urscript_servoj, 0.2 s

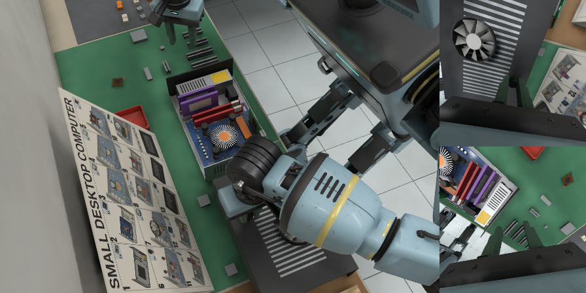R joints 150 63 -101 127 108 -93 18, 401 -278 956, -1 0 -100, 70 -71 -1, 43. L joints 138 41 -100 108 102 -87 -31, 493 180 912, 0 0 -100, 99 -11 0, 17. Torso joints 329. Base. Camera 668 400 1641, -24 -45 -86, -87 50 -2
servoj([2.6099, 1.1082, -1.7685, 2.2091, 1.8815, -1.6315, 0.3093]) # right
rq_move(156) # right
servoj([2.4086, 0.7147, -1.7398, 1.8821, 1.7728, -1.5192, -0.5379]) # left
rq_move(216) # left
set_torso([0.329])
set_base([0.000, 0.000, 0.0000])

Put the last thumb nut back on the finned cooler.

servoj([2.4545, 0.6747, -1.7533, 1.8967, 1.8149, -1.5102, -0.2639]) # left
rq_move(225) # left
